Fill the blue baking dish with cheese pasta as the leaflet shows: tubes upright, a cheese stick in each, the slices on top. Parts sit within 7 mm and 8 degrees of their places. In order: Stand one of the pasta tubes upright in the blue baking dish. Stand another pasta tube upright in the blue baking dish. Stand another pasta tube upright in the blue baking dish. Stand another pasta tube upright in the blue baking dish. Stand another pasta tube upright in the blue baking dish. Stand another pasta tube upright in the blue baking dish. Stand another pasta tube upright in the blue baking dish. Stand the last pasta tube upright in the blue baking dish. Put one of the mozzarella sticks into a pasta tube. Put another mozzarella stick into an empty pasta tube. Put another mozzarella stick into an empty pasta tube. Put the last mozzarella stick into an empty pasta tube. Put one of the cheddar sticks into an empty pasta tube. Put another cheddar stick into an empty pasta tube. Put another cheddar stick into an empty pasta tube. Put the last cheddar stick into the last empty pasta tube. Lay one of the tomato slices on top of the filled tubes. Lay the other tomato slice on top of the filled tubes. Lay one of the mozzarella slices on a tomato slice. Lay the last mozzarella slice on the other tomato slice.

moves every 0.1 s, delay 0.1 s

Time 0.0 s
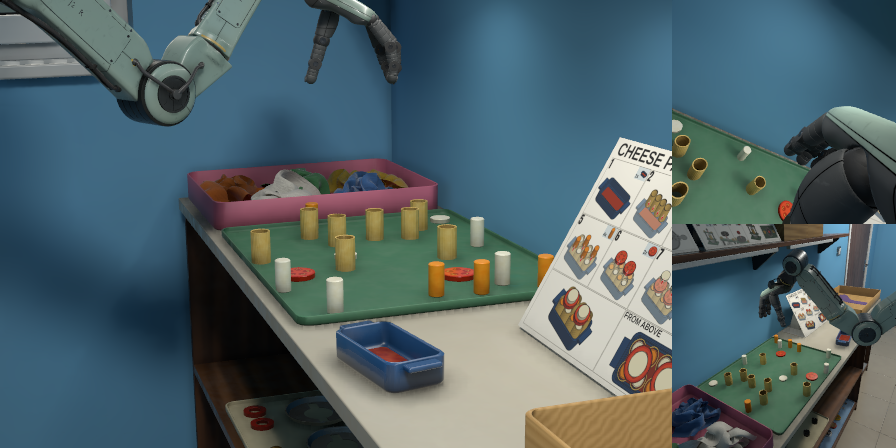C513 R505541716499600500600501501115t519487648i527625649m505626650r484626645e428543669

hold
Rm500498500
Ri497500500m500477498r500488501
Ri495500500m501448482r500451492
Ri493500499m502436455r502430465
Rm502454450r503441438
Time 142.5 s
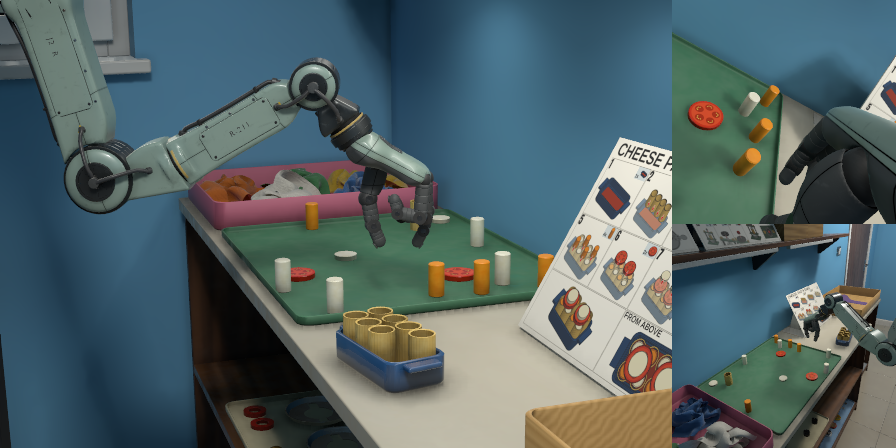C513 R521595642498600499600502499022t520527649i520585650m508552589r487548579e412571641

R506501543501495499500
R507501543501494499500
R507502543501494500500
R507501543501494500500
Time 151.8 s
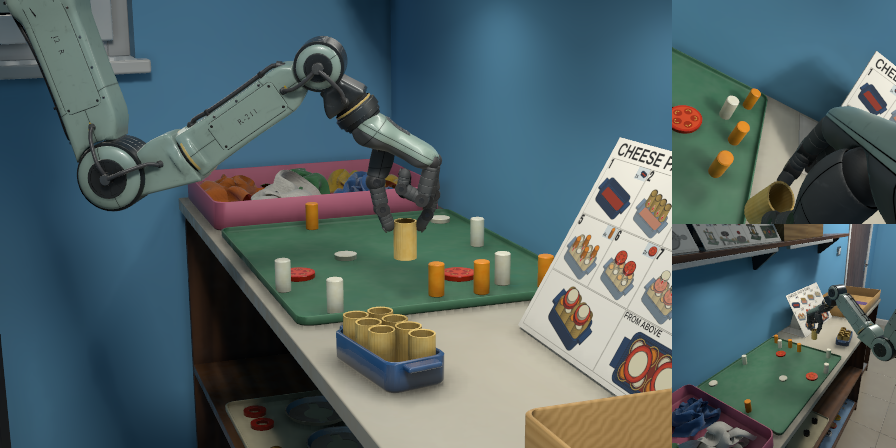C513 R523587630498600501600502497016t519531649i520578650m508554575r487552567e418569638

R495499458499506501500t502511497i501491498
R494500459499505501500
R494500458499505500500
R494500458499505500500
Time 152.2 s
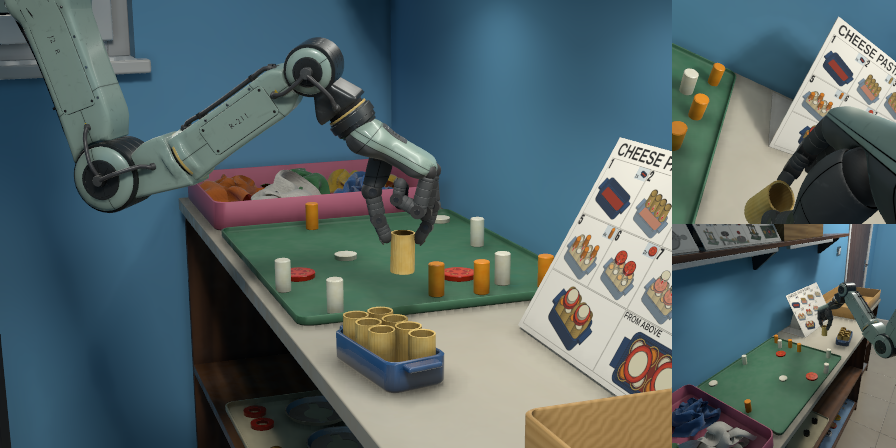C513 R521587611497600501599503489015t520532648i520579650m508554575r487552567e418569633

R494499459499505500500
R494499459500506500500
R493500458500505500500
R493500457499505500500
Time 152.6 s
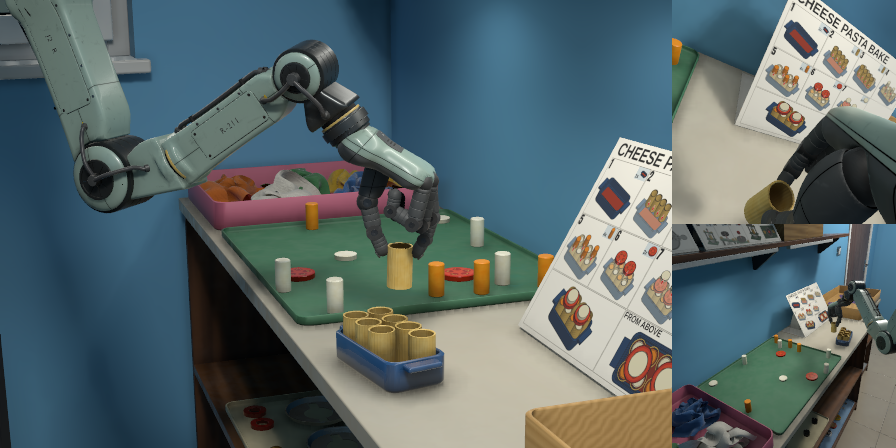C513 R518587592497600501598503481015t520532648i520579650m508554575r487552567e420568628

R494500457499506501500
R495500459499505501500
R495500462499504500500
R495500465499504500500
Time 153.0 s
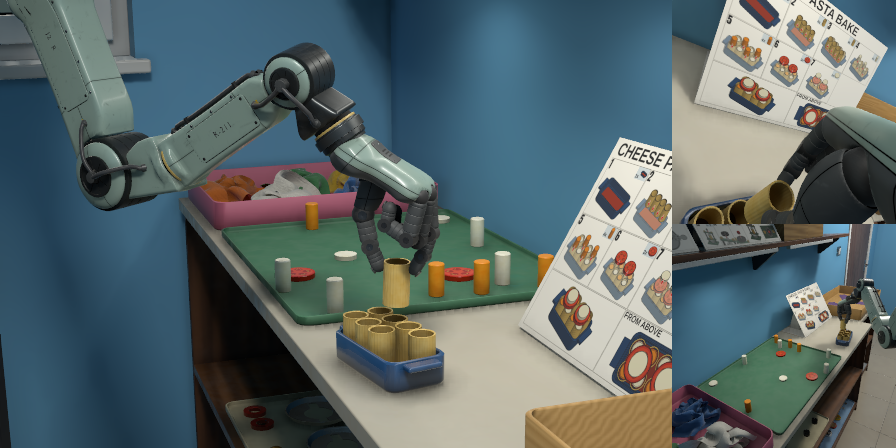C513 R516587573496600501596504474015t520532648i520579650m508554575r487552567e422565620

R496500470500504500500
R497500475499504500500
R498503483499503500500
R499506491
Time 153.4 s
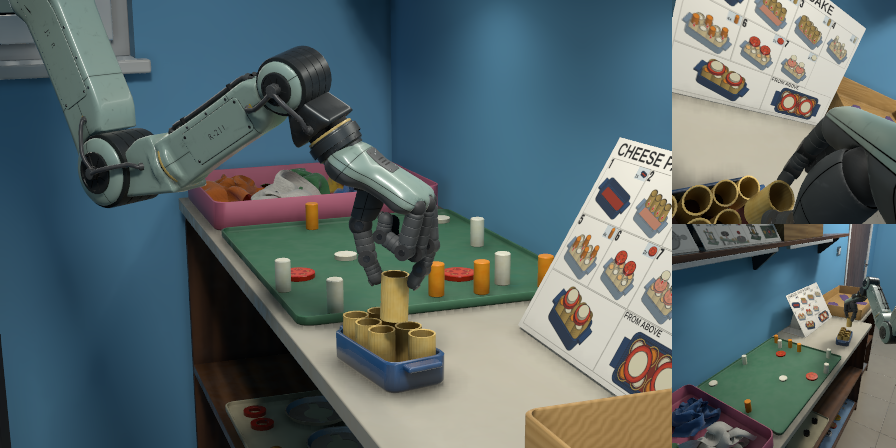C513 R515587560497600501595504468015t520532648i520579650m508554575r487552567e424563614

R499507496
R499507499
R499505500
hold
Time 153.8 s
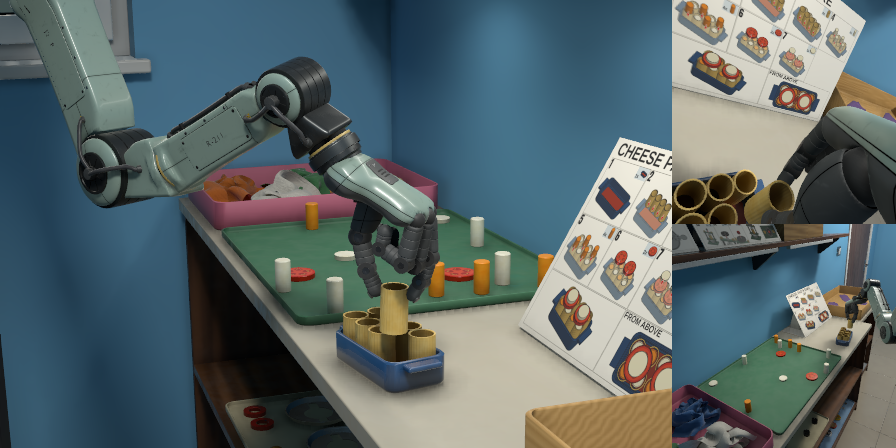C513 R515591558496600501595504468015t520532648i520579650m508554575r487552567e424563614

hold
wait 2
R500501500499501499500t500509498
R500503501
R500503501499501498500
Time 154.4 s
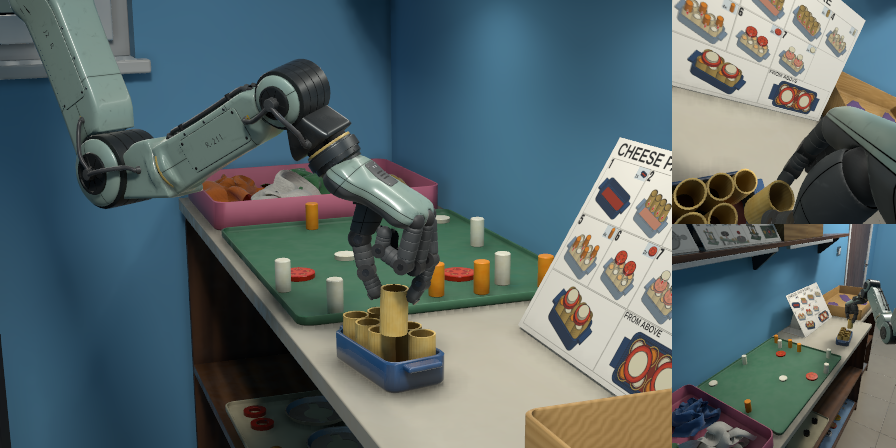C513 R515591558497600500594503467015t520532648i520579650m508554575r487552567e423564615

R499502501
R499502501
R500502500500500499500
R500503500
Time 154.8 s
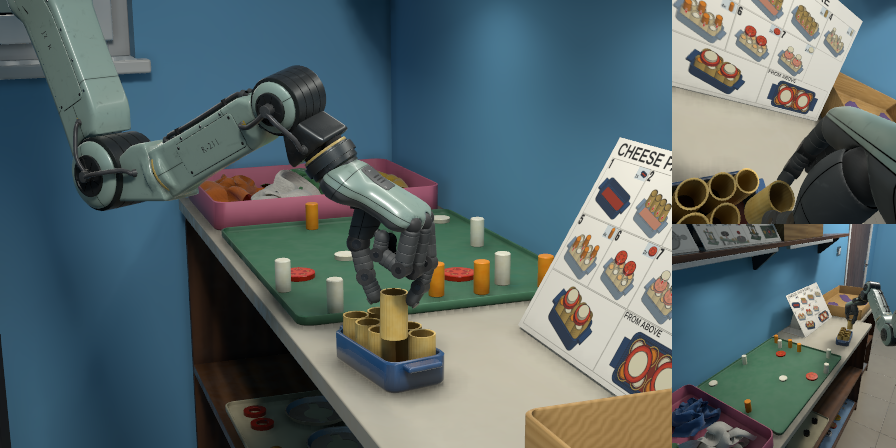C513 R514592559499600499594501466015t519532648i520579650m508554575r487552567e422564616

R500504500
R500504500
R500504500
R501505500
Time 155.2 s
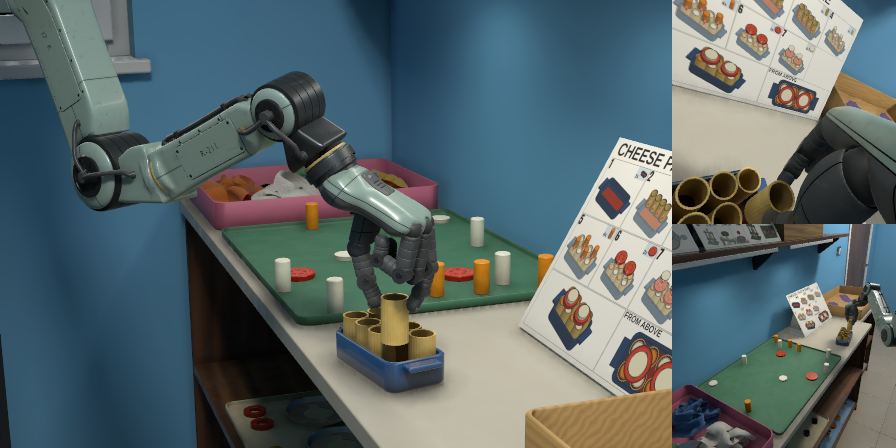C513 R515594558500600500594500466015t519532648i520579650m508554575r487552567e421565616

R501505501
R501505502
R501504502
R501504501
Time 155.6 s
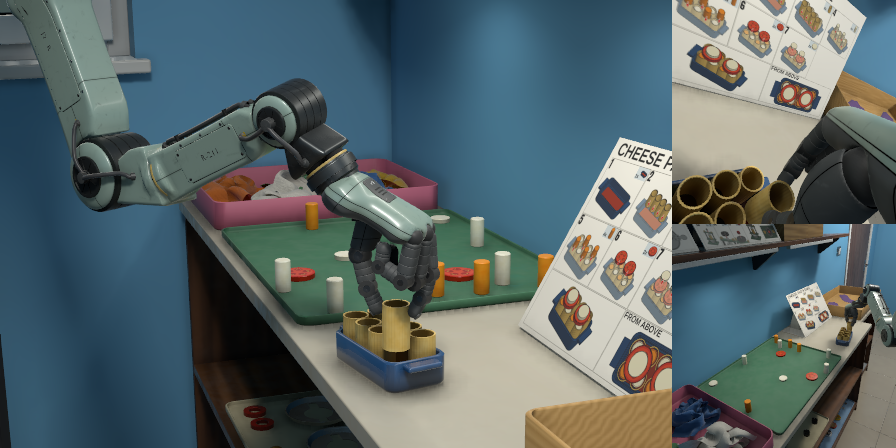C513 R515596559500600500594500466015t519532648i520579650m508554575r487552567e421565617

R500504501
R500503501
R500503501
R500503500
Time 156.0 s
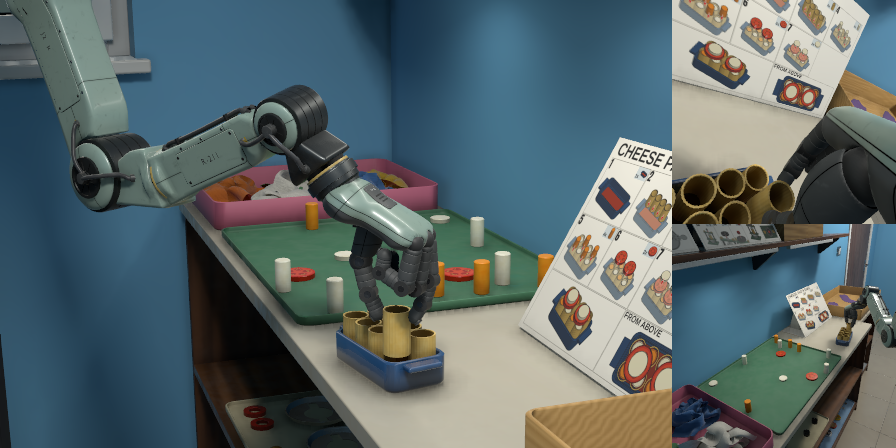C513 R515598559500600500594500466015t519532648i520579650m508554575r487552567e421565617

R500503500
R500503499
R499504499
R500504499
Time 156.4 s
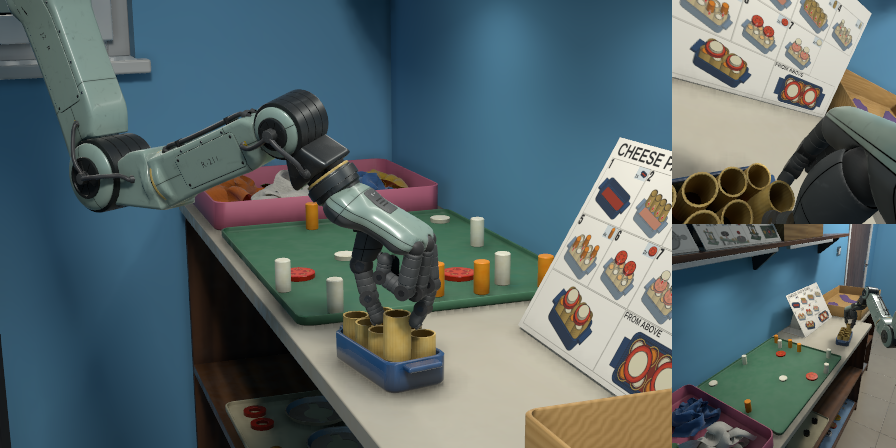C513 R515599559500600500594500466015t519532648i520579650m508554575r487552567e420565617

R500504500
R500504500
R500505500
R499505499
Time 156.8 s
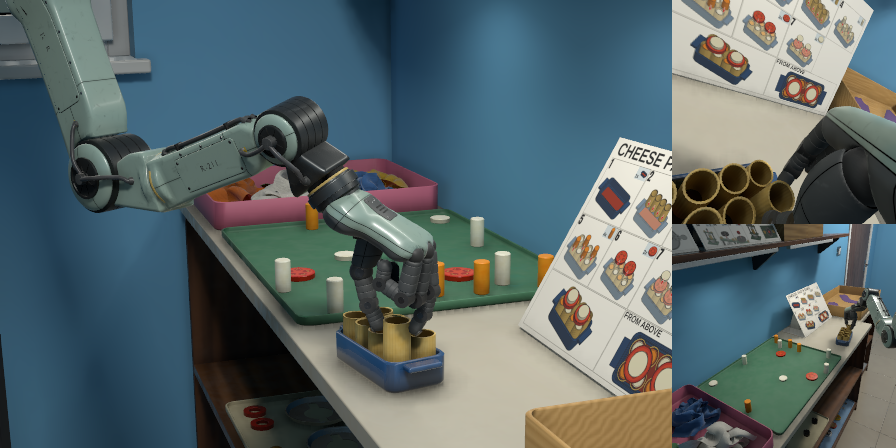C513 R515601559500600500594500466015t519532648i520579650m508554575r487552567e420565617

R499504499
R500503500
R500503500
R500503500
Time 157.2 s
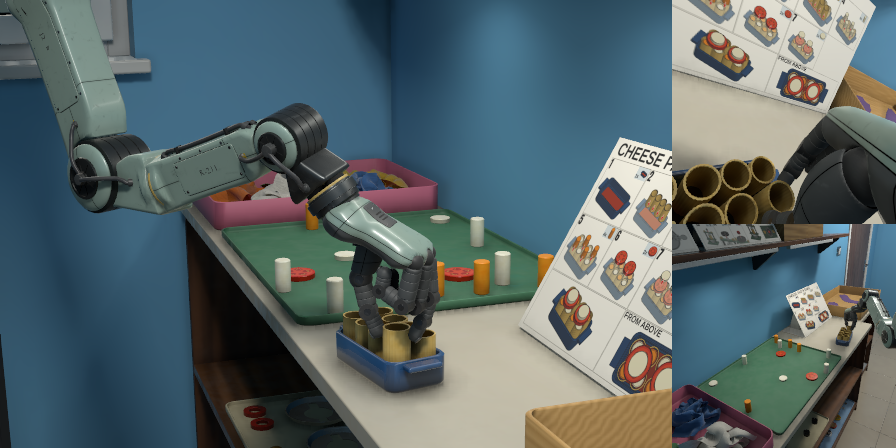C513 R515603559500600500594500466015t519532648i520579650m508554575r487552567e420566618

R500502500
R500502500
R500502500
R500502500
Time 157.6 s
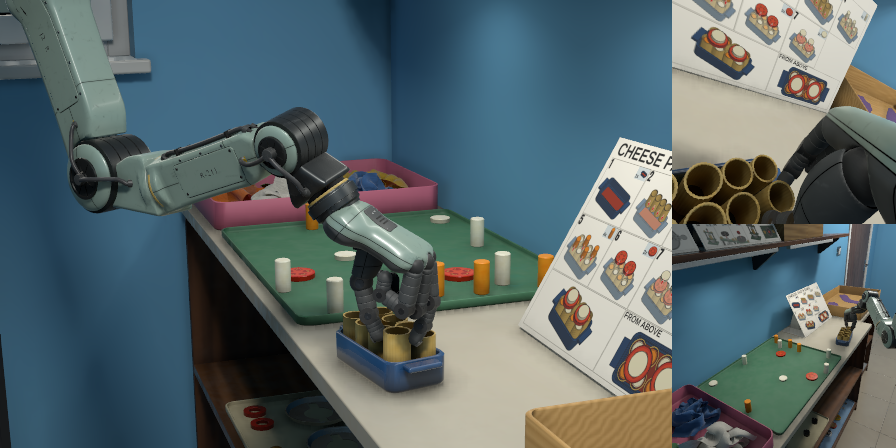C513 R515605559500600500594500466015t519532648i520579650m508554575r487552567e420566618

R500503500
R499503500
R499502500
R500501500
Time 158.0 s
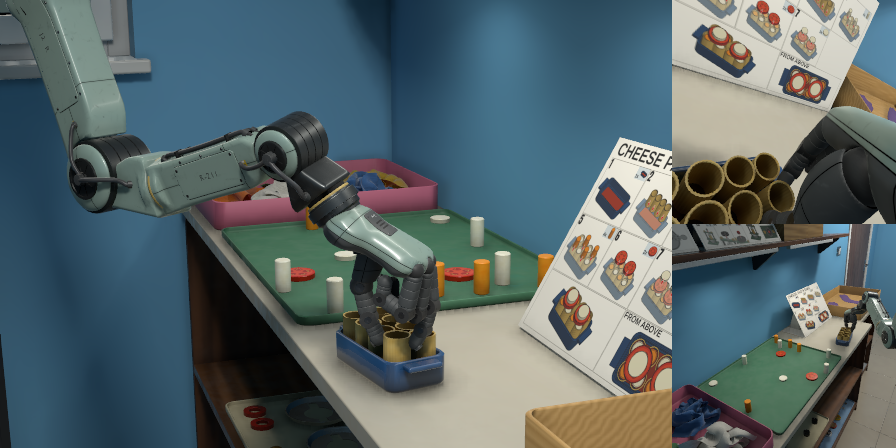C513 R515606559500600500594500466015t519532648i520579650m508554575r487552567e419566618

hold
R500501500
hold
hold
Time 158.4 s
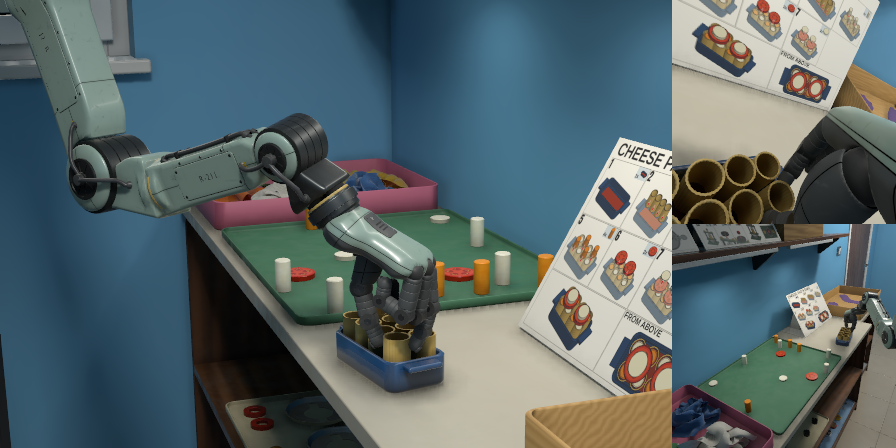C513 R515606558500600499594500466015t519532648i520579650m508554575r487552567e419566618

R500501500
hold
hold
R500501500
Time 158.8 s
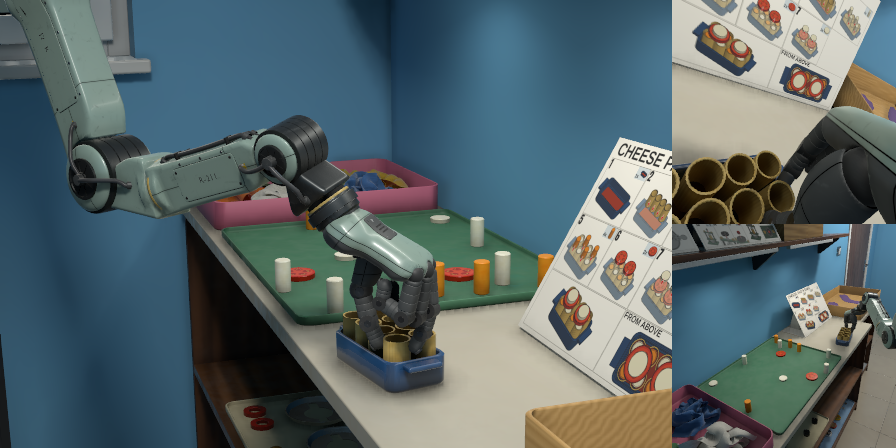C513 R515607558500600499594500466015t519532648i520579650m508554575r487552567e419566618

hold
R500500500
R500500500
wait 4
Rt501509499
Rt501504499i501496499
Rt500500499i500501500
Rt500499500
Ri500501500
Rt500499500
Rt500498500i499502500
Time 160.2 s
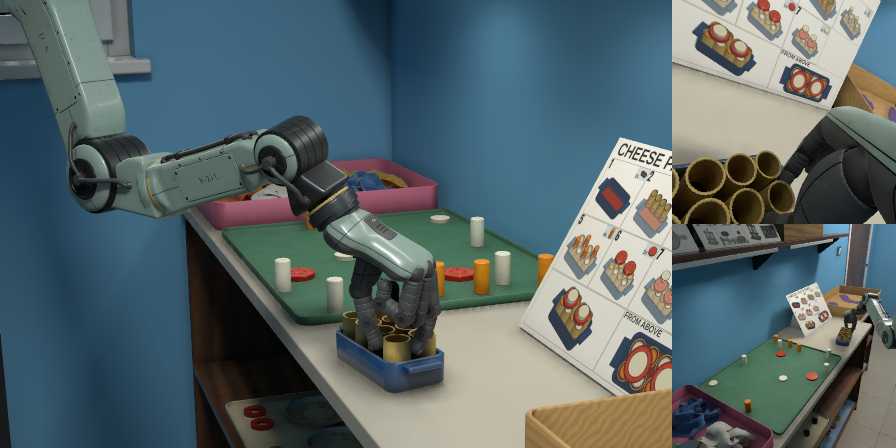C513 R515607558500600500594500466019t519529648i520581650m508554575r487552567e419566618

Rt500496500i499503500
Rt500498500
Ri500503500m500499506r500498505
Rm500497509r500496508
R500497501m500499510r500497508
R499492501m500500507r500499506
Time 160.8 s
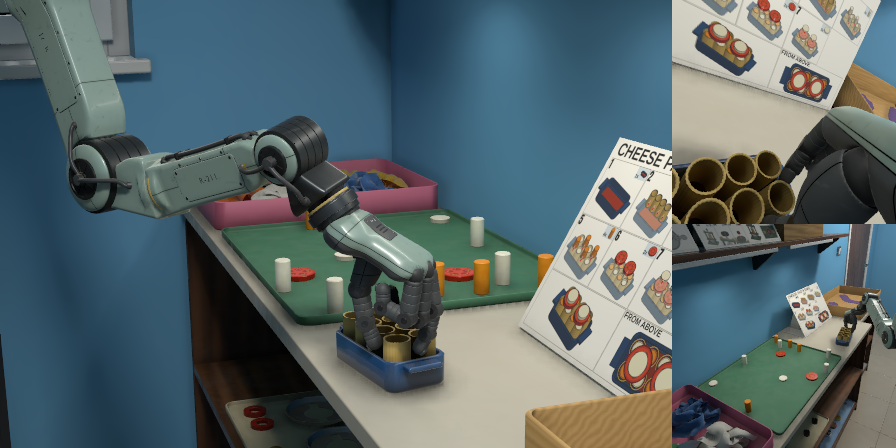C513 R515607558500600500594500466022t519527648i520585650m508552583r487549573e419566618

R499488500r500500505
R499486499m500500503
R500486500500499500500
R500487500
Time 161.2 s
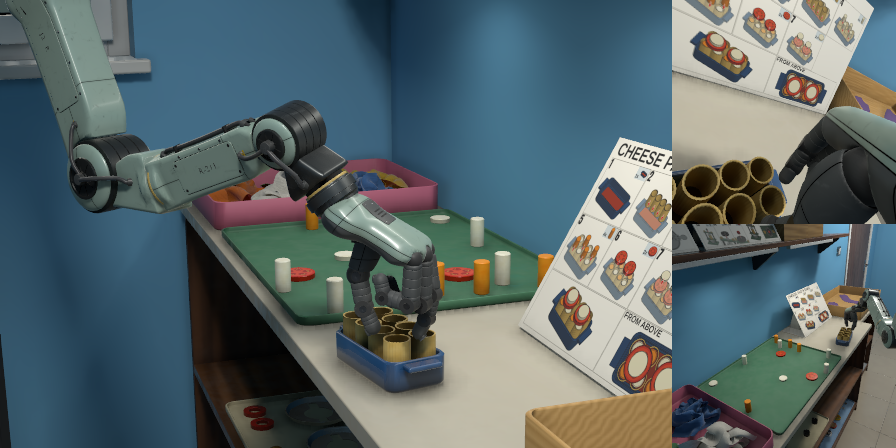C513 R515601558500600499594500466022t519527648i520586650m508552588r487548579e420566617

R500489500
R501492500501499500500
R501496501
hold
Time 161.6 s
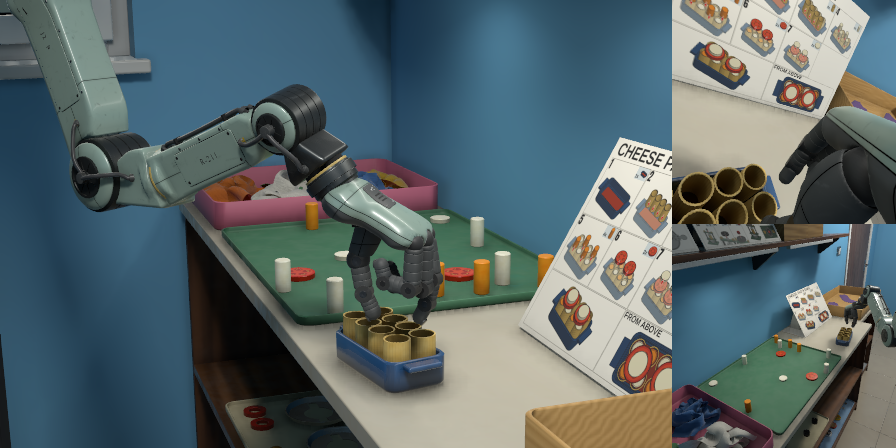C513 R515597559500600500595500468022t519527648i520586650m508552589r487549579e421565616

hold
R499497503
R498495506
R497497513
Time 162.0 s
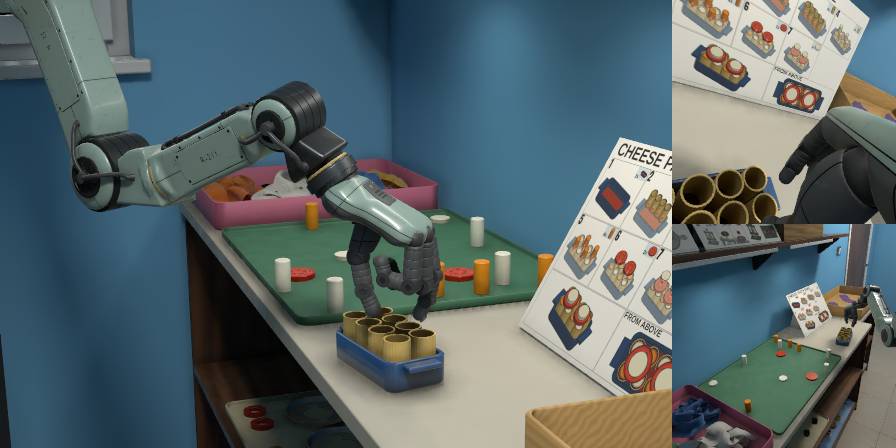C513 R515596560500600500595500468022t519527648i520586650m508552589r487549579e421565616

R496499521
R494500529
R492500534
R490500537
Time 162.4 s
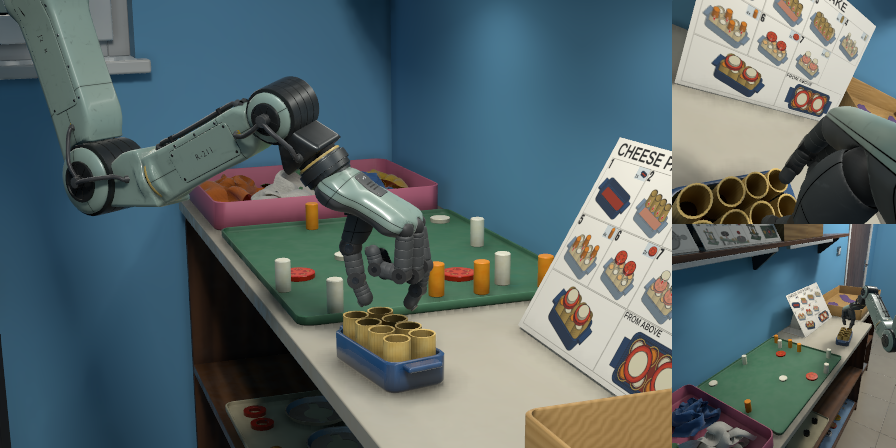C513 R512596570500600500595500467022t519527648i520586650m508552589r487549579e417567622

R490500539
R490500540
R490500540
R491501539
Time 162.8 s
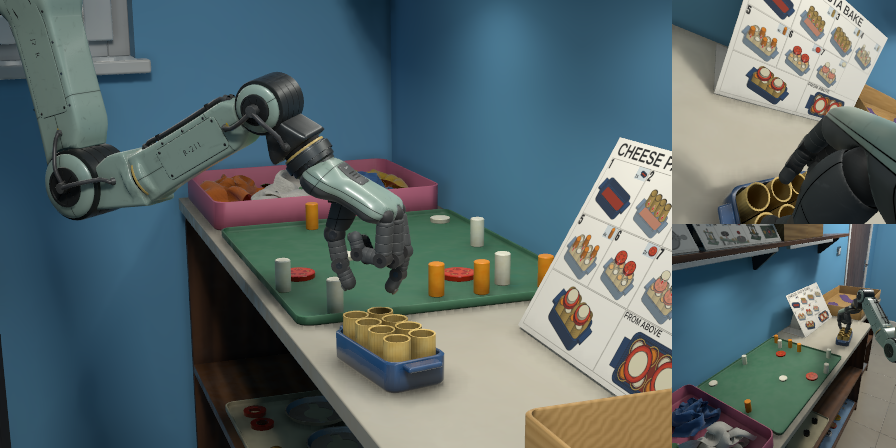C513 R507596587500600500595500467022t519527648i520586650m508552589r487549579e408571631

R491501538
R491501538
R490501538
R490500538
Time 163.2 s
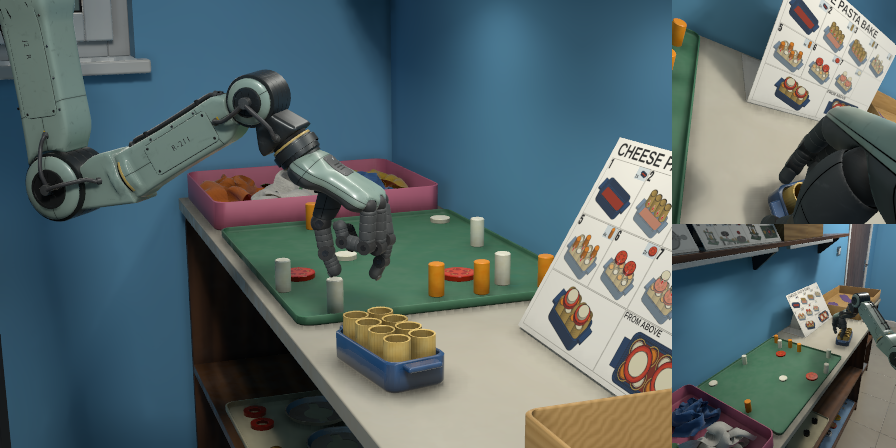C513 R503596604500600500595500467022t519527648i520586650m508552589r487549579e399573638

R490500539
R491500537
R493500532
R495500527
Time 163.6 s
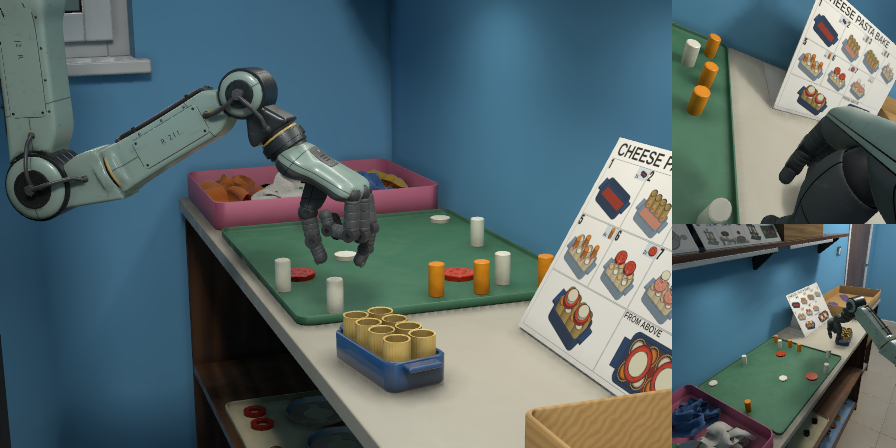C513 R498596621500600500595500467022t519527648i520586650m508552589r487549579e391573642

R495502522
R497506514
R499510507
R499511502
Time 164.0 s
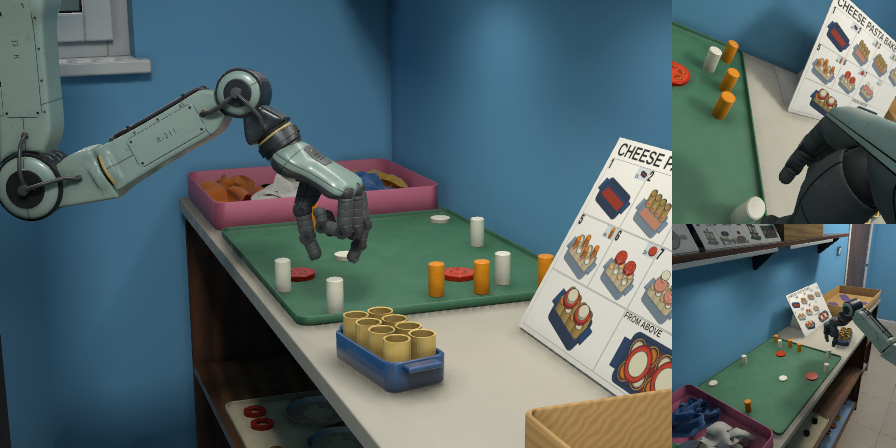C513 R496598629500600500595500467022t519527648i520586650m508552589r487549579e387573642

R500509500
R501505500
hold
hold
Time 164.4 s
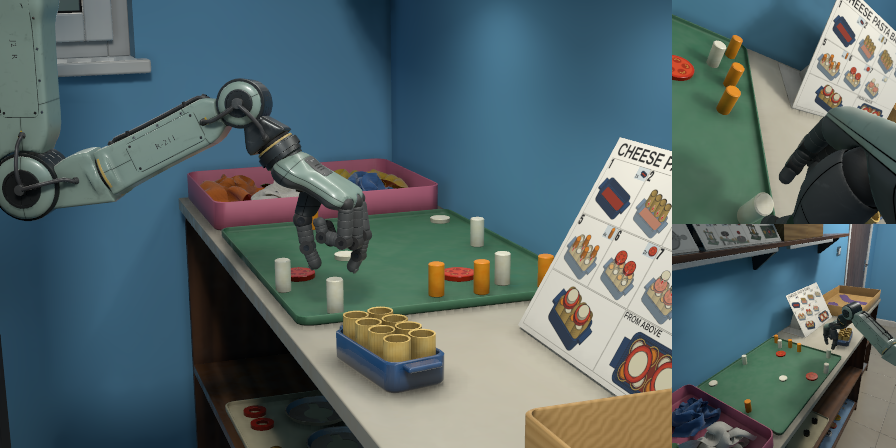C513 R496601630500600500595500468022t519527648i520586650m508552589r487549579e385573642

R500503500
R500506500
R500508501
R500509502
R500509502
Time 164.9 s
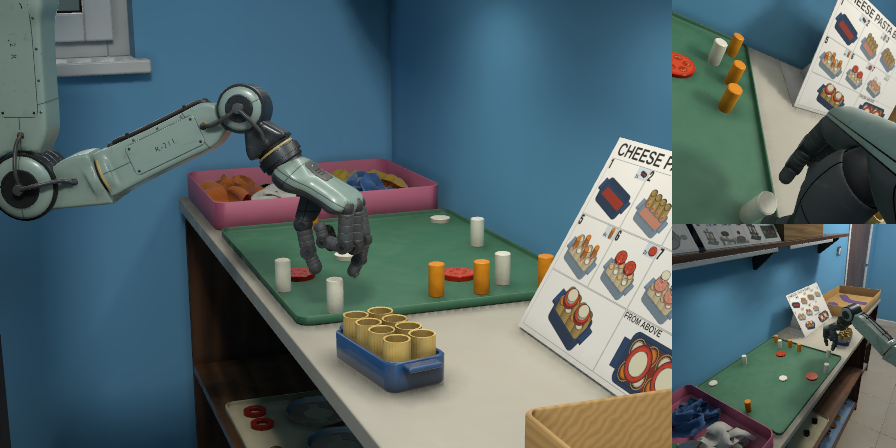C513 R496603630500600500595500468022t519527648i520586650m508552589r487549579e384573642

R500508502
R499507501
R500505501
hold
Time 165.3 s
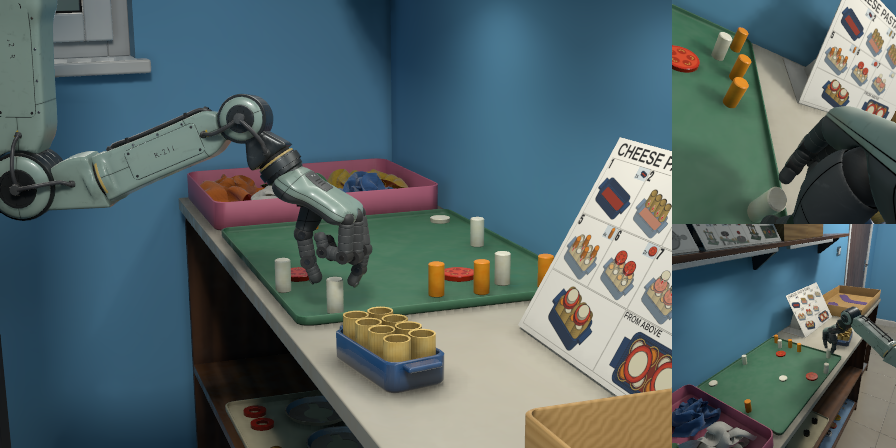C513 R496607631500600500595500468022t519527648i520586650m508552589r487549579e383573643

hold
hold
R499503500
R499505499
hold
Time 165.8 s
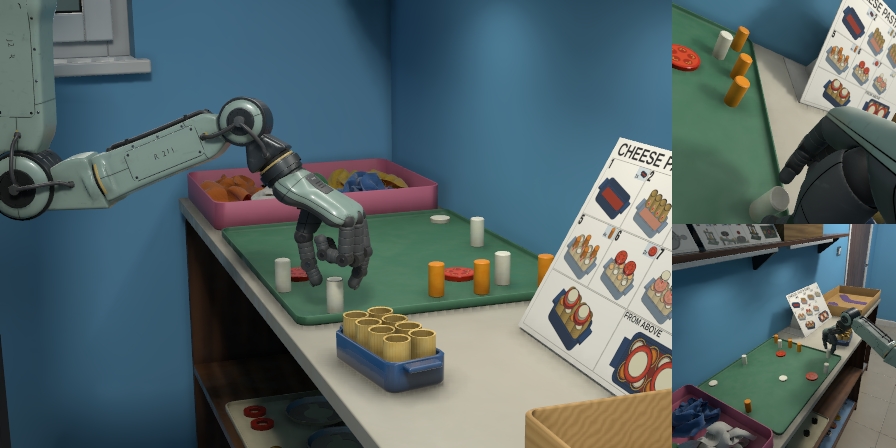C513 R496608631500600500595500468022t519527648i520586650m508552589r487549579e383573643

R500501500
hold
hold
Ri500497500
Rt500504501i500494500
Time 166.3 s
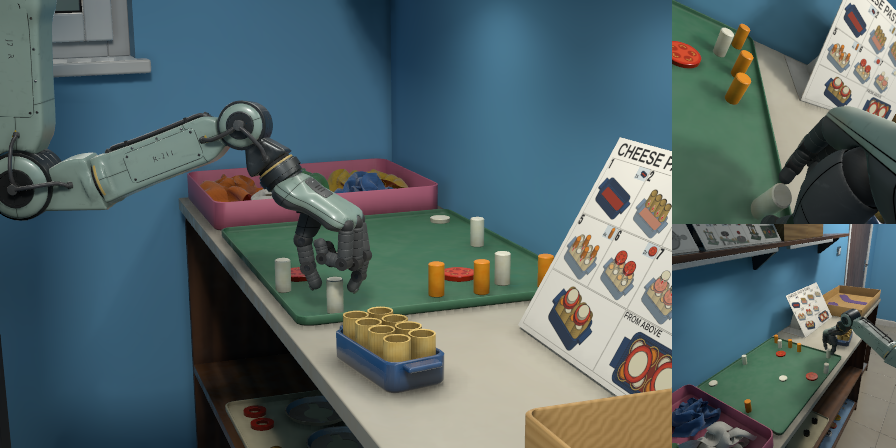C513 R496609631500600500595500468022t519527648i520585650m508552589r487549579e382573643

Ri500494500
Ri500494500
Rt500505500i501494500
Rt500506500i501494500
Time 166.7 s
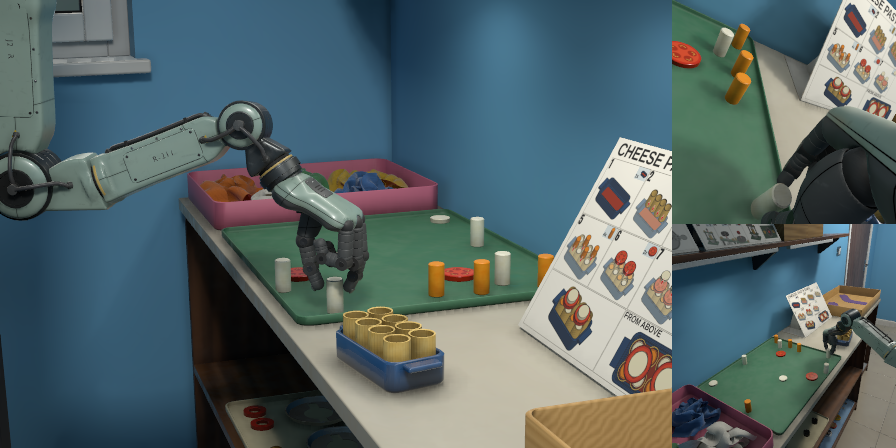C513 R496609631500600500595500468015t519531649i520578650m508552589r487549579e382573643

Rt500506500i501493500
Rt500501499i500498499
Rt501504498i501494498r500500499
Rt501509497i501491497m500500497r500500497
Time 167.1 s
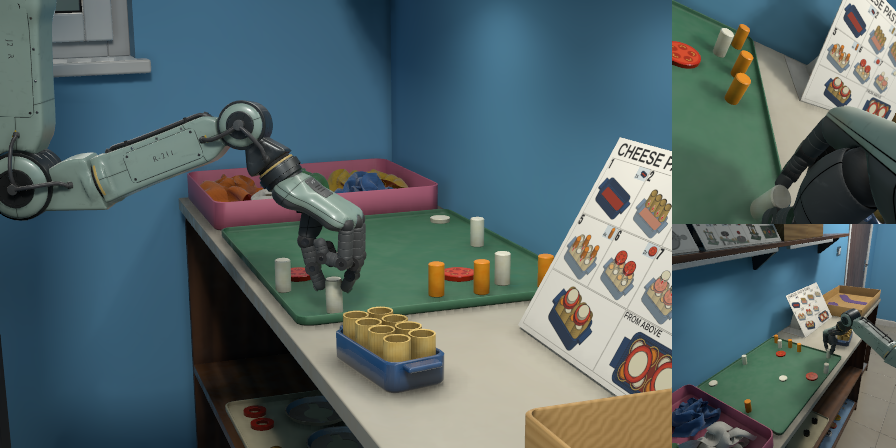C513 R496609631500600500595500468011t519534649i521575651m508552589r487549579e382573643

Rt501511497i502490497m500500496r500500496
hold
Rm500500496r500500497
Ri501490497m500500496r500500497
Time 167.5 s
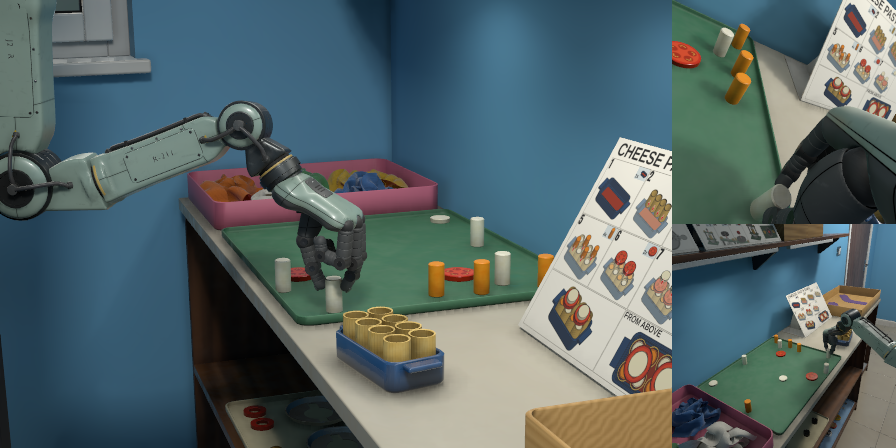C513 R496609631500600500595500468009t520535648i522574650m508552585r487549575e382573643

Rm500500496r500500497
R500499500m500500496r500501497
R500495500m500500496r500501497
R500489500
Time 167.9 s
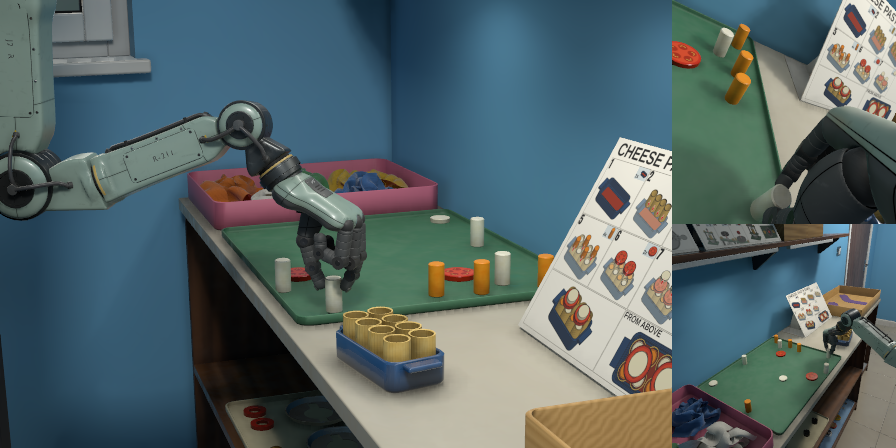C513 R496608631500600500595500468009t520535648i521574650m508553580r487549572e382573643

R500482500m500501497r500501497
R499476500
R499472499
R501469496m500501499r500501499
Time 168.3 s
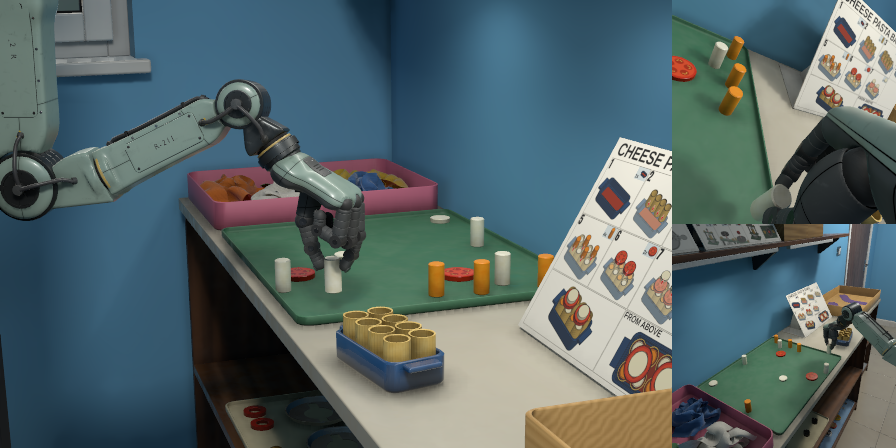C513 R496600631500600500595500468009t520535648i521574650m508554576r487550568e384573642

R505472488
R508480480
R511489472
R512497465500501501500
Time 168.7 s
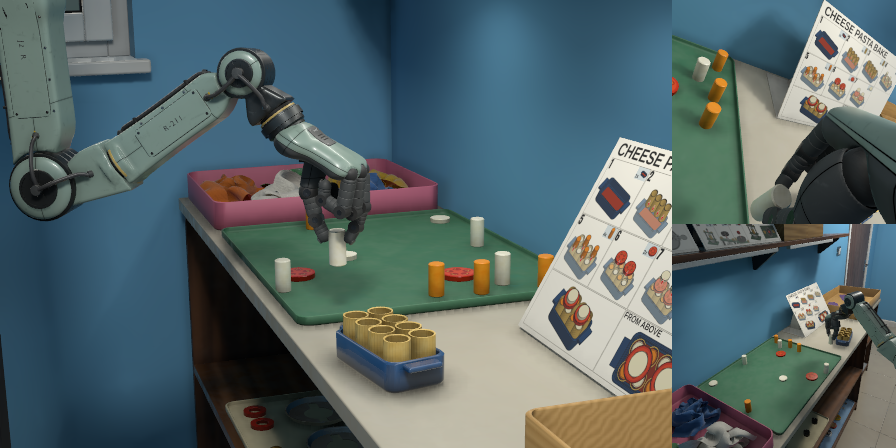C513 R499589624500600500595500468010t520535648i521574650m509554576r487551568e392573642

R512500462
R513500461
R512499461
R511499461
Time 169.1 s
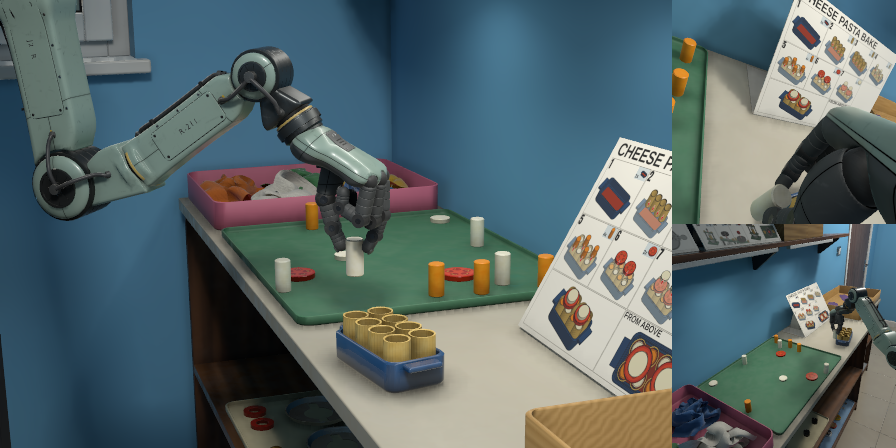C513 R505589607499600501594501467010t520535648i521574650m509554576r487551568e402572638

R511500464
R510500469
R508500474
R506501479
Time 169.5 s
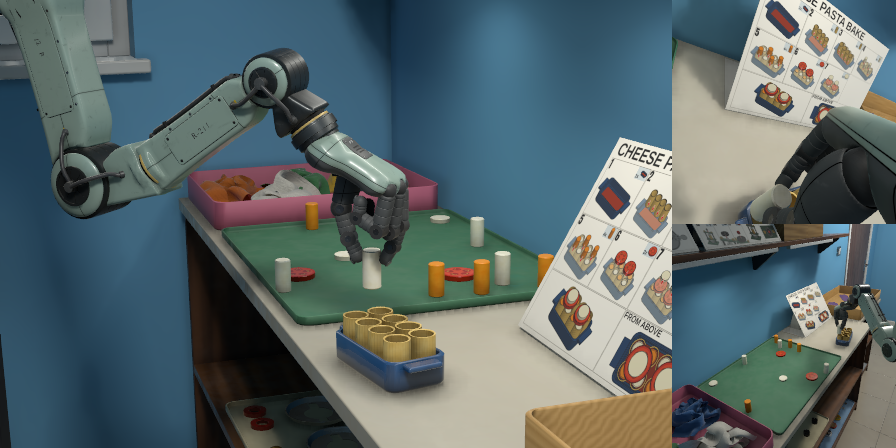C513 R510589592499600501594501467010t520535648i521574650m509554576r487551568e410571632

R504504487
R502509494
R501510498
R500508500
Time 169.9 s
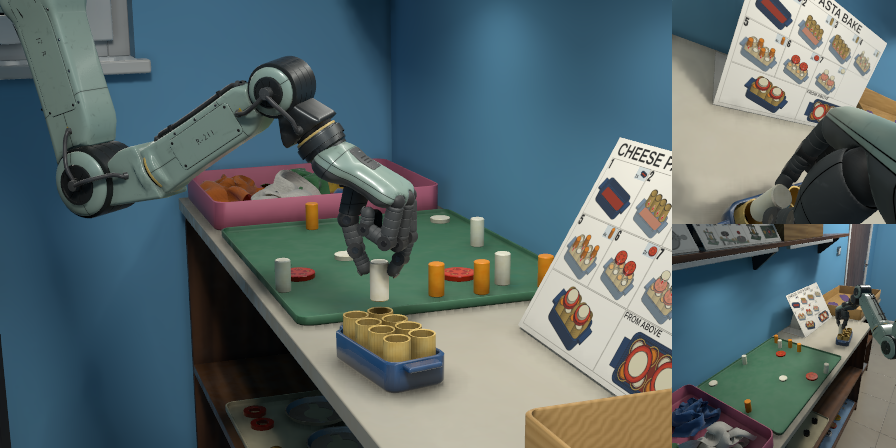C513 R511592587499600501594501467010t520535648i521574650m509554576r487551568e413570629

R500504500
R500501500
hold
hold
R500500500
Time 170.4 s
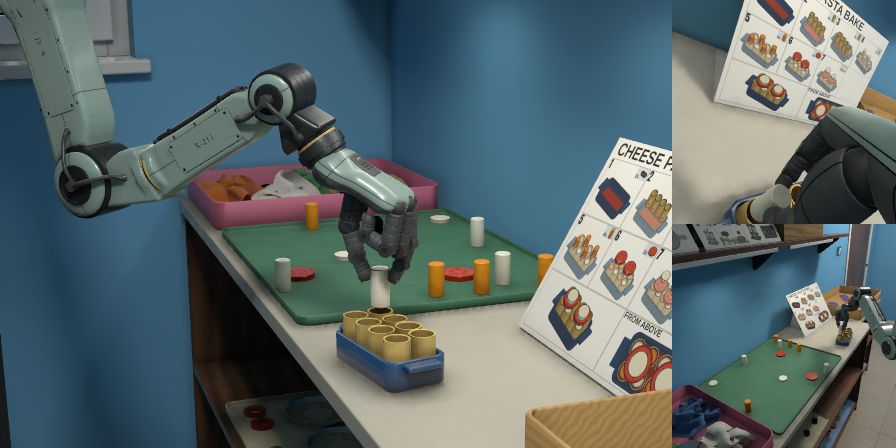C513 R512593587499600500594501467010t520535648i521574650m509554576r487551568e412570630

R499501500
hold
R499502499500500499500
hold
R499502500
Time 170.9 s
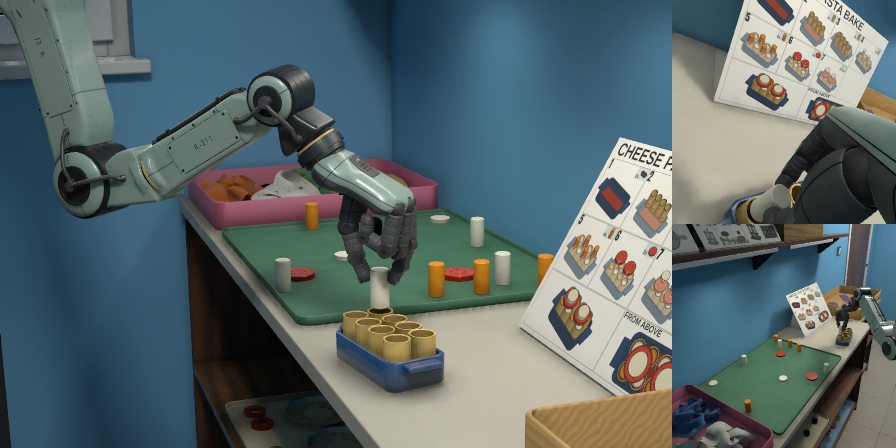C513 R511594586500600500594500467010t520535648i521574650m509554576r487551568e411570630

R500502501
R500503501
R500502500
R500502500
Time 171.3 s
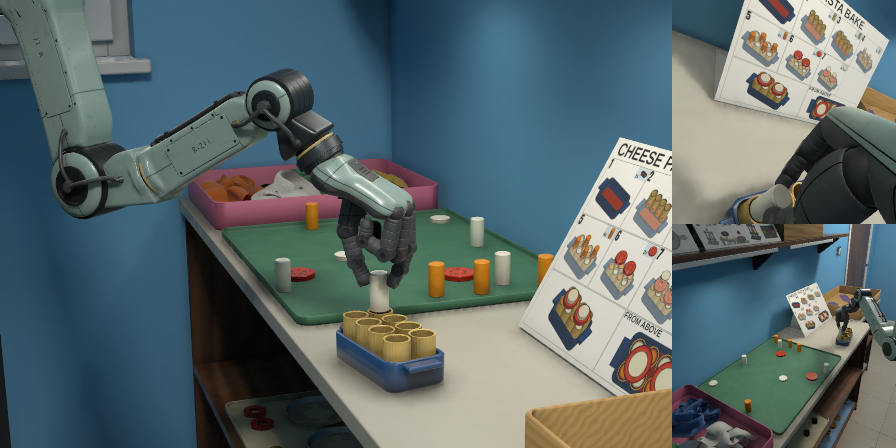C513 R511595587500600500594500467010t520535648i521574650m509554576r487551568e411570630

R500502500
R500504500
R500505500
R500505500
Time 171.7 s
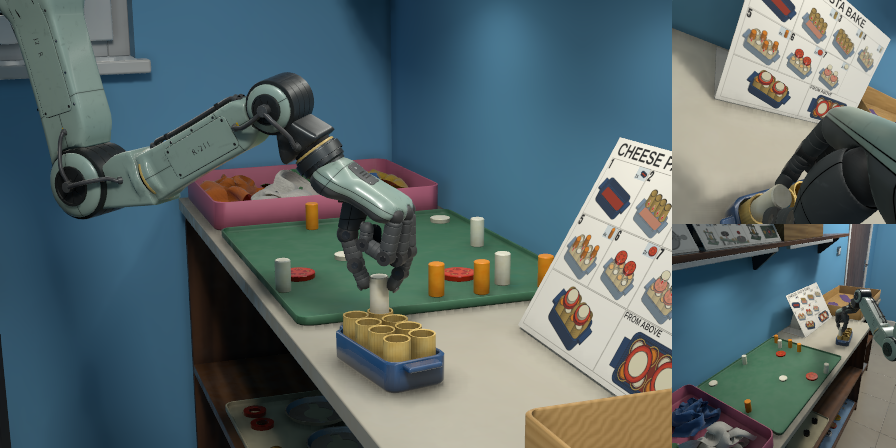C513 R511596586500600500594500467010t520535648i521574650m509554576r487551568e410570631

R499505500
R499505500
R500505500
R500506500
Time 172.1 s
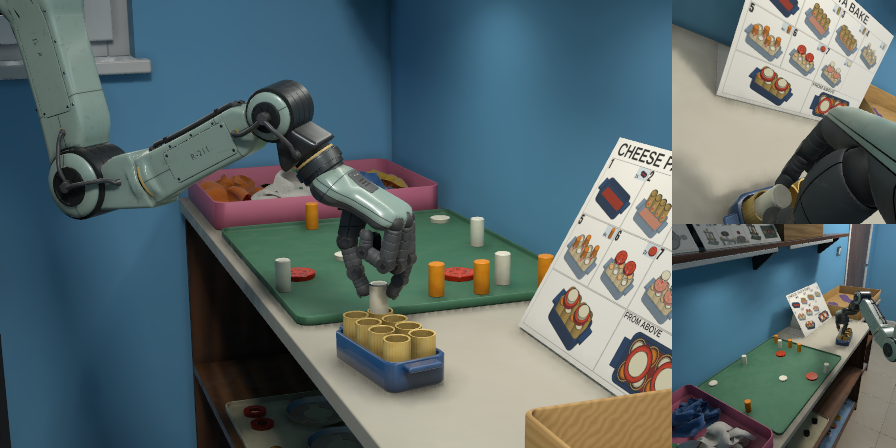C513 R511599586500600500594500467010t520535648i521574650m509554576r487551568e410571631

R500506500
R500505499
R500504499
R499503500
